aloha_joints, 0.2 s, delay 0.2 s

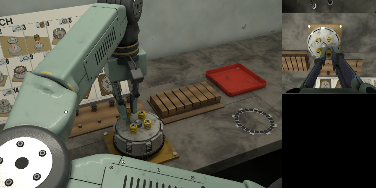R joints -64 104 72 110 70 102 138, 656 44 124, 0 0 -100, 16 99 0, 17. Torso joints 571. Base. Camera 167 286 538, 71 -41 -57, -51 -86 -3
[-1.109, 1.809, 1.252, 1.928, 1.228, 1.776, 2.408, 0.14, 0.571, 0.000, 0.000, 0.000]

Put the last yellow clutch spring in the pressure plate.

[-1.109, 1.797, 1.267, 1.938, 1.243, 1.764, 2.404, 0.12, 0.571, 0.000, 0.000, 0.000]
